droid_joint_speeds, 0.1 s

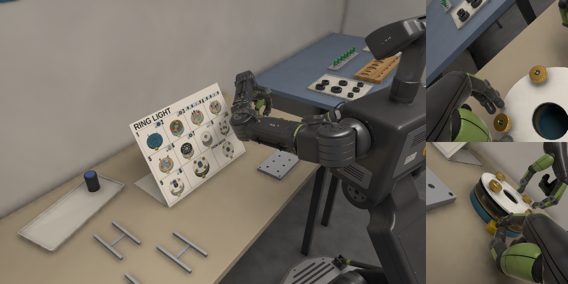R joints 53 57 -81 132 15 -47 58, 412 -95 842, 26 19 -95, 77 55 32, 0, tips 33 78 94, 29 110 121, 5 40 64, -10 38 59, -22 38 55. L joints 76 12 -68 57 92 -69 -41, 585 -13 906, 0 0 -100, -20 98 0, 37, tips 15 -21 124, 23 -73 125, 6 -73 125, -10 -40 66, -21 -40 59. Torso joints 377. Base. Camera -379 850 1614, 71 -44 -55, -54 -84 -2

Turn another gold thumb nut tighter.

[0.00, 0.00, 0.00, 0.00, 0.00, 0.00, 0.00, 1.00, 0.000, 0.000, 0.000, 0.000, 0.000, 0.000, 0.000, 0.000, 0.000, 0.000, 0.000, 0.000, 0.000, 0.000, 0.000, 0.10, -0.02, 0.05, -0.02, 0.03, -0.12, 0.01, 0.62, 0.000, 0.000, 0.000, 0.000, 0.000, 0.000, 0.000, 0.000, 0.000, 0.000, 0.000, 0.000, 0.000, 0.000, 0.000, 0.000, 0.000, 0.000, 0.00]
